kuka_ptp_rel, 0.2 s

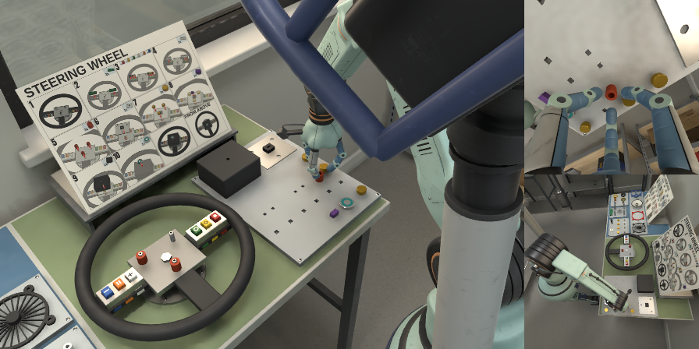R joints 28 29 105 6 38 43, 411 -228 41, 0 0 -100, 26 -97 0, 32, tips 0 -24 146, 21 12 147, -21 12 147. Torso joints 255. Base. Camera -84 494 823, 51 -53 -68, -75 -66 -5

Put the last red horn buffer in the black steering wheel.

PTP_REL {A1 -0.03, A2 0.42, A3 0.07, A4 0.07, A5 -0.50, A6 -0.06}
GRIP(33.0)
